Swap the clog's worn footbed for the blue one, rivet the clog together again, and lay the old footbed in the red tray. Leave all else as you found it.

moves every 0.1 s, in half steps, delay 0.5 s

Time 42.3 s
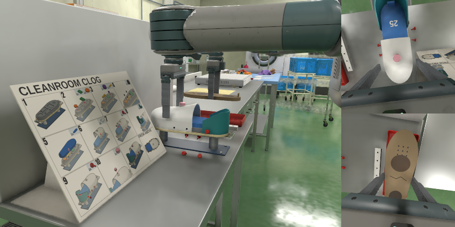C513 R553557571500600500540500591093e634495599 L504554488500600500470500405128e503488404

L544530559498406501460
L530572545500416503460
L516606530501416502471
L508632519502416503500
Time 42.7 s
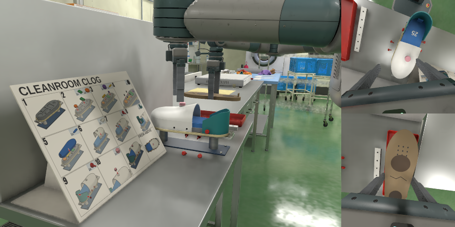C513 R553557571500600500540500591093e634495599 L510543496501600500523499403111e505482413

L506646518502416503500
L506634513502432503500
L506600508501454502500
L504558502501476502500
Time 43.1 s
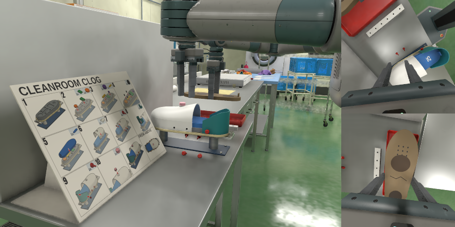C513 R553557572500600500540500591093e633495599 L517550506501600499573498431032e508487423

L503526498
L500506497
hold
hold
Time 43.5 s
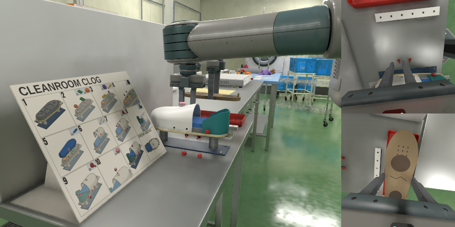C513 R553557571500600500540500591093e634495599 L517574510500600499596499473028e510501425

hold
hold
L503508498
L503518498
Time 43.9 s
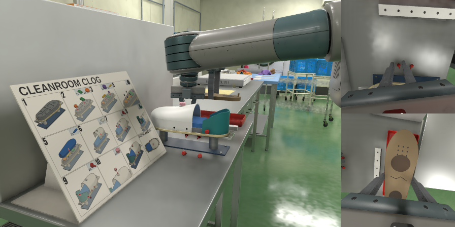C513 R553557571500600500540500591093e634495599 L518580510500600499598500479028e510503426

L503528498502502499500
L502528496
L502520496
L502508496500500500472
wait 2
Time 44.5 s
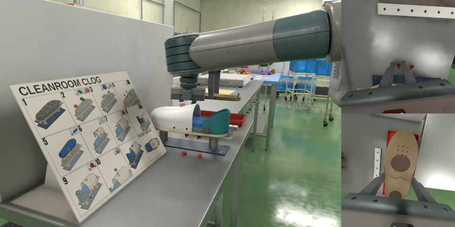C513 R553557571500600500540500591093e634495599 L518582510500600500598500479028e511505426

hold
hold
L502486499
L504470502497504502500
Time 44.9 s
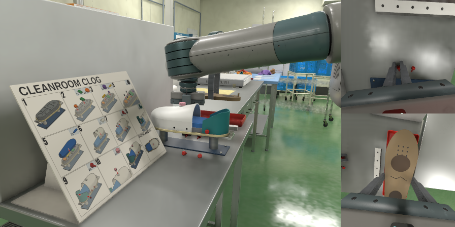C513 R553557571500600500540500591093e634495599 L518585510500600500598500479013e511507425

L517446509481520508500
L527428512463536514500
L516424488454540516500
L496434460457534516500
L484458451471522512500
L487480464487510506500
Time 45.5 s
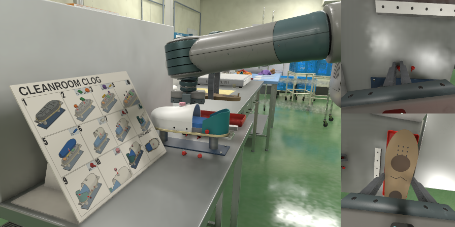C513 R553557571500600500540500591093e634495599 L518582510500600499597500477013e512504428

hold
hold
L502498499
hold
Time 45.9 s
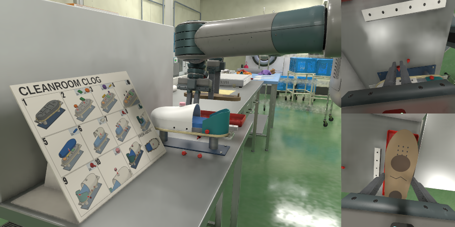C513 R553558572500600500540500591093e633495599 L520570508487596475590501456013e517493440

hold
L499496493500498500500
L499494488
L498494484502496499500
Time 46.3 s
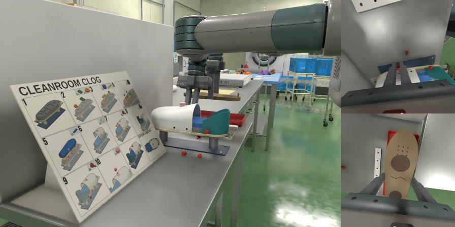C513 R553557571500600500540500591093e633495599 L519569505485595472589500454013e517492440

L496494482
L495496484
L494498487
hold
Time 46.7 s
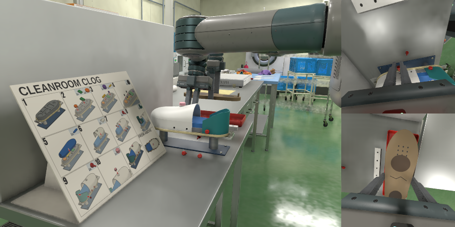C513 R553557571500600500540500591093e633495599 L519569505485595472589500454013e516492440

hold
L502498496
hold
hold
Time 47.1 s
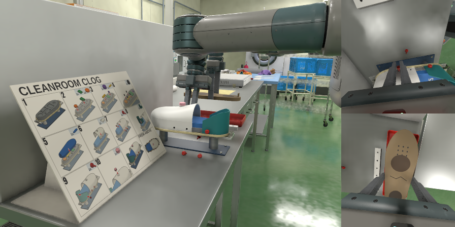C513 R553557571500600500540500591093e633495599 L518569502486595472589500455013e515492437

L498498491
L496498485
L494498482
L495498484
hold
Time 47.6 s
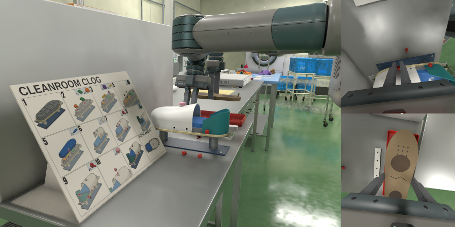C513 R553557572500600500540500591093e633495599 L517569502486595472589500455013e515492437

hold
L501498494
L503498498
hold
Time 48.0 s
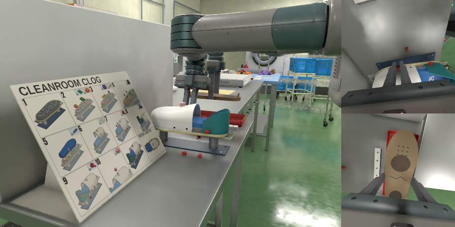C513 R553557572500600500540500591093e634495599 L517569500487595473589500455013e513492435

hold
hold
hold
L502498496498500501515
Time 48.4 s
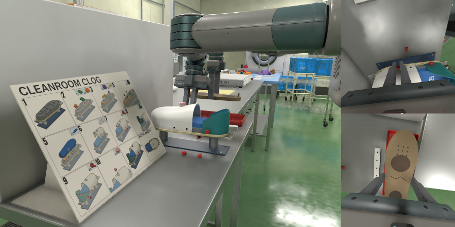C513 R553557572500600500540500591093e633495599 L516569500486595473589500455013e514492435

hold
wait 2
L504492505
L509480511
L526488517511504494500
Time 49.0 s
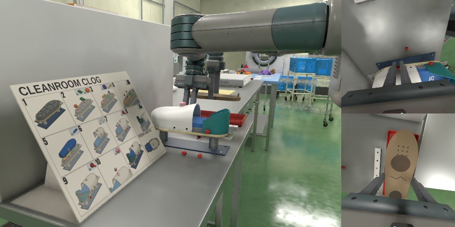C513 R553557571500600500540500591093e633495599 L517569500486595472589500455028e514492435

L551514516528512483500
L569546510538518477500
L571570503543520477500
L556568499534516481500
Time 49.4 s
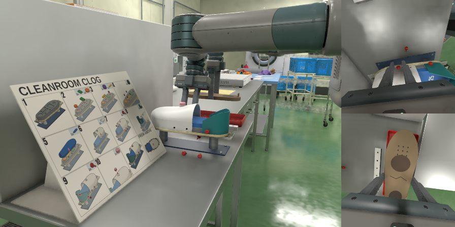C513 R553557571500600500540500591093e633495599 L517568501486595472589500455028e514491436

L533546500
L514520502508504494500
hold
hold
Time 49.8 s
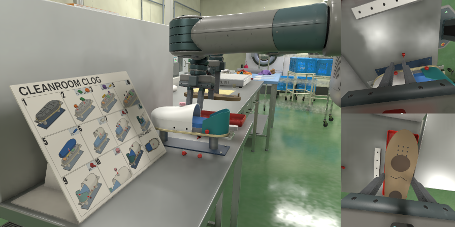C513 R553557571500600500540500591093e633495599 L525572504493599488586500448028e510498427

hold
hold
L502508496
L500518497500498500500
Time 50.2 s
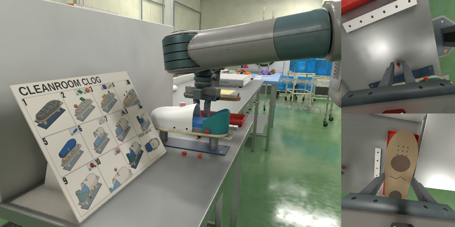C513 R553557571500600500540500591093e634495599 L531580504500600499583500443028e509504422

L500526497
L502528499
L502518499
L500508497501500502472
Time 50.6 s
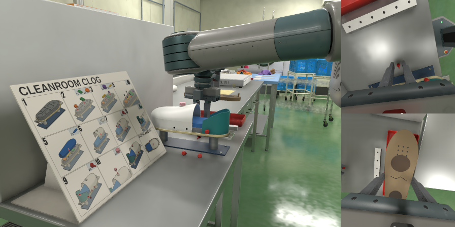C513 R553557571500600500540500591093e633495599 L531580504500600500583500444028e509504422

hold
hold
hold
L500498497
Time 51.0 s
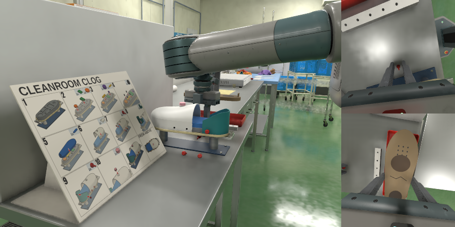C513 R553557571500600500540500591093e633495599 L531585504500600499583499444028e510507422

L502486499
L503470500496498501500
L515444509479488512500
L521424511462480520500
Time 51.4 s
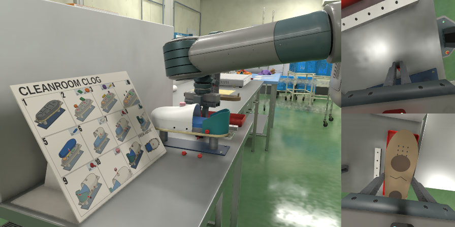C513 R553557571500600500540500591093e634495599 L531585504500600500583500444013e510507422

L505424491456482525500
L479438463463490524500
L470462455478496515500
L477482465
hold
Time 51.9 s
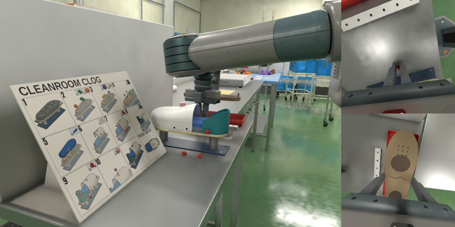C513 R553557571500600500540500591093e634495599 L532579505497600493585499448013e513500431

L499498493
hold
hold
hold
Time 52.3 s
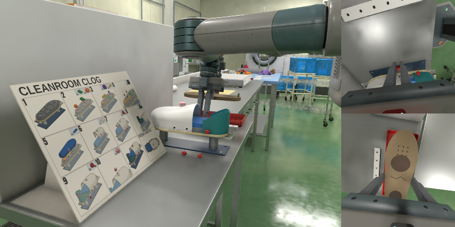C513 R553557572500600500540500591093e633495599 L529570500486595473589500453013e515493437

L498496494498500501500
L497494492498498501500
L494494489e499486498
L494496487e498480497
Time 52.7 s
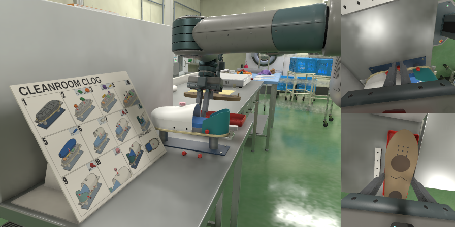C513 R553557572500600500540500591093e634495599 L529569499486595472589500453013e515493437

Re497496500 L494496487e498476497
L496498485e496478498
L497498490
hold
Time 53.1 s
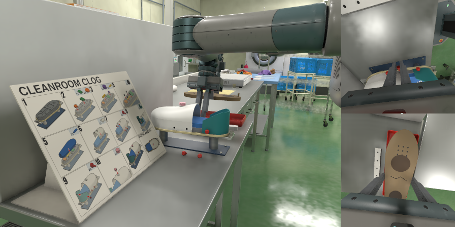C513 R553557571500600500540500591093e633495599 L528569499485595472589500454013e515492437

hold
hold
hold
L498498491
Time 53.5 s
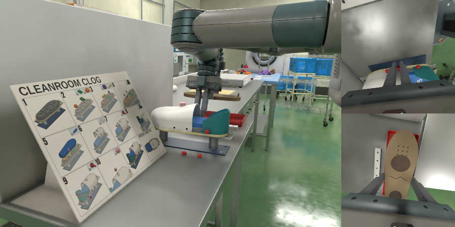C513 R553557571500600500540500591093e633494599 L527569497485595471589500454013e514487436

L494498487
L492498483
L493498485
L494498487
L495500491
L498500494
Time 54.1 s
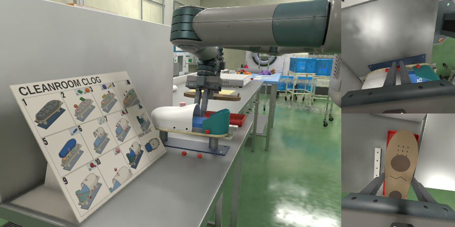C513 R553557572500600500540500591093e633494599 L527569496485595471589500454013e513487435

L500500497
hold
hold
L500498497
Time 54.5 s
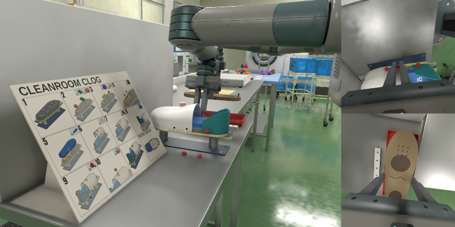C513 R553557572500600500540500591093e634494599 L526569495486595472589500454013e513487433

hold
hold
L500498497500500500516
hold
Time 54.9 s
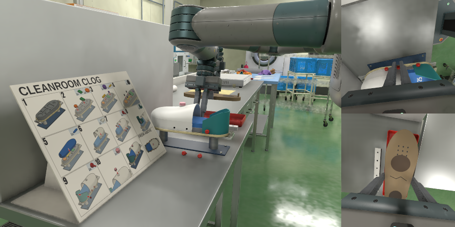C513 R553557571500600500540500592093e633494599 L526569495485595472589500454013e513487434

hold
hold
L504492502
L509482511
L508462514
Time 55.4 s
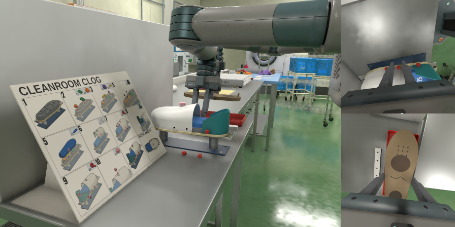C513 R553557571500600500540500591093e633494599 L526569495486595472589500454029e513487434

L506440508
L501412494503500500500
L495386481506500498500e494408469
L486380463509500495500e485402443
L479398440512504493500e475420413
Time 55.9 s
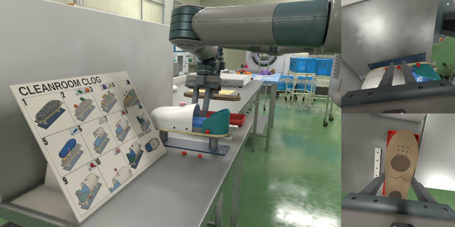C513 R553557571500600500540500591093e633494599 L527567496486595472589500454029e514486435

L470434414517506489500
L461468389520510487500
L457496374522512483500
L458514375522512483500
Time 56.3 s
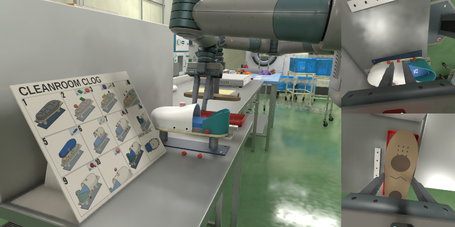C513 R553557572500600500540500591093e633494599 L526551496486595474589501454029e513472430

L463544392517510486500
L474580419514506492500
L481614441508504494500e493594424
L483634455506502495500
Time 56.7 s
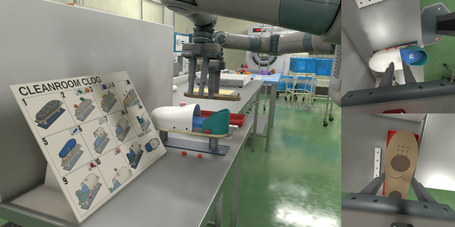C513 R553557571500600500540500591093e633494599 L520540480491598485587500450029e505468403

L485638461506502498500
L487636467
L494608477
L497564487503500500500
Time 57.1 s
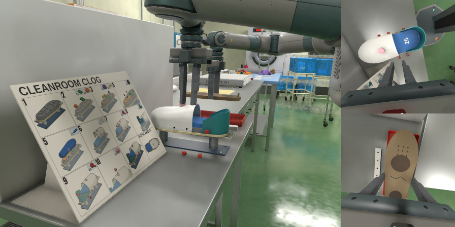C513 R553557571500600500540500591093e634494599 L514549462498600496584500445029e501480380

L501524494
hold
hold
hold
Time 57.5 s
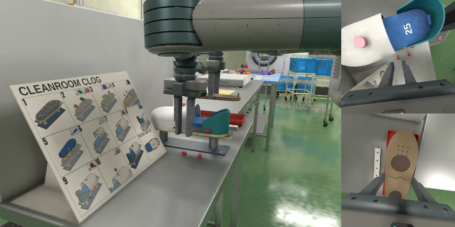C513 R553557571500600500540500591093e634494599 L511574456500600499583500444029e502496373

hold
hold
L500498500
hold
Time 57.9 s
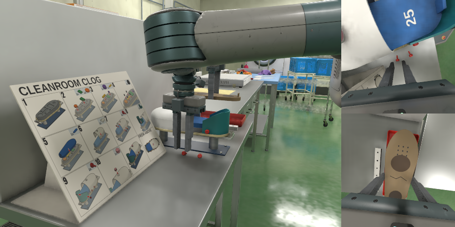C513 R553557571500600500540500591093e634494599 L511580455500600500583500444029e502498372

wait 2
L502508499
L502518499
L500528497
L500530497500502500500
L500522497
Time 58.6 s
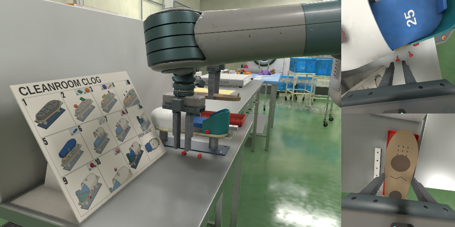C513 R553557571500600500540500591093e634494599 L511580456500600500583500444029e502498372

L503510498500500500472
hold
hold
hold
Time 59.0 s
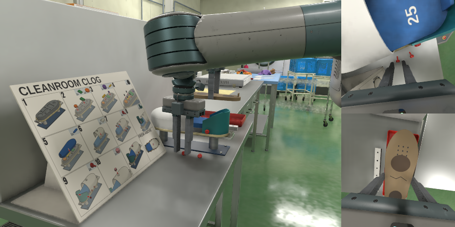C513 R553557571500600500540500591093e634494599 L510584456500600500583500444029e503500372

L500496497
L499486498
L495472497504498499500
L474452490518488496500
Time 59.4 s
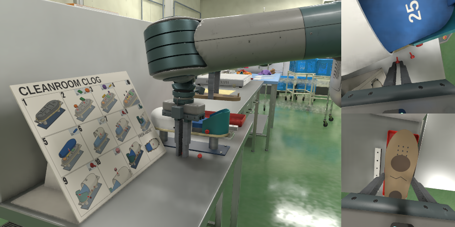C513 R553557571500600500540500591093e634494599 L511585456500600500583500444013e503501372

L454436487533476490500e515482406
L451430516542464482500e515488419
L461434551541462478500
L480454562529470482500
L493474549516484488500
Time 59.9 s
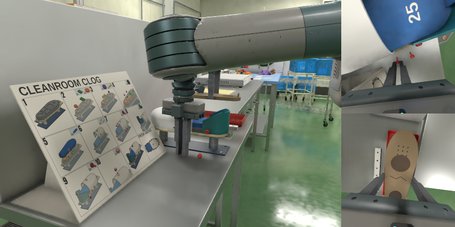C513 R553557571500600500540500591093e634494599 L510582456500600501583500444013e503499369

L501490524506494495500
hold
hold
hold
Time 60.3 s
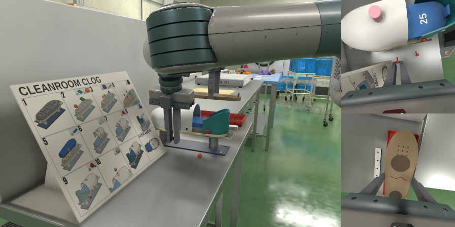C513 R553557571500600500540500591093e634494599 L502571460508597525593502463013e505498359

hold
hold
hold
L502498503
